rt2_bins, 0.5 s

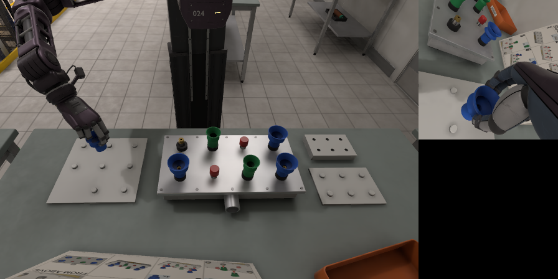R 453 -357 125, 8 -1 -100, 70 72 5, 30, tips 13 18 104, 20 61 105, 5 62 105, -8 35 47, -18 35 43. Base. Camera 914 -160 583, -65 15 -74, 19 98 3

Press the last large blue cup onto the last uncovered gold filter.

0 134 221 147 128 128 128 204 128 123 129 129 131 129 128 131 129 128 128 129 128 128 128 128 128 128
